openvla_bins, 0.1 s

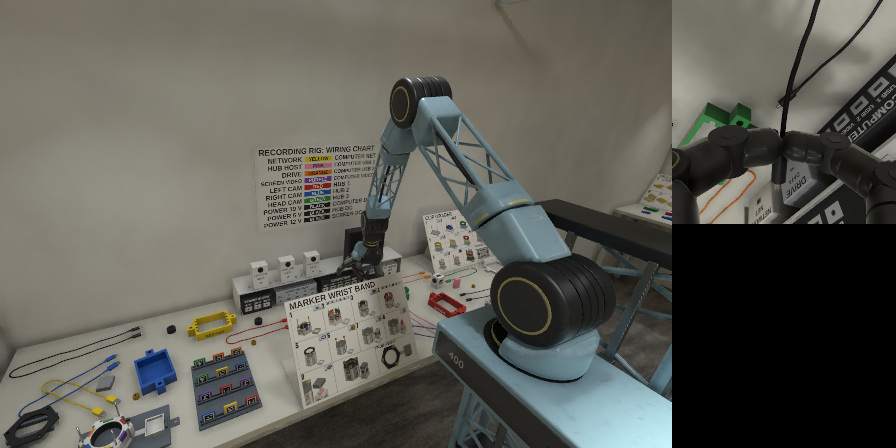R 112 215 1300, -8 81 58, -86 -36 37, 0, tips 0 -13 157, 30 101 173, 0 8 159, -30 102 173. Base. Camera 1636, 5 -92 -39

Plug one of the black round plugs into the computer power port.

128 108 122 131 121 123 0 128 129 127 128 128 128 128 127 127 128 127 128 128 128 128
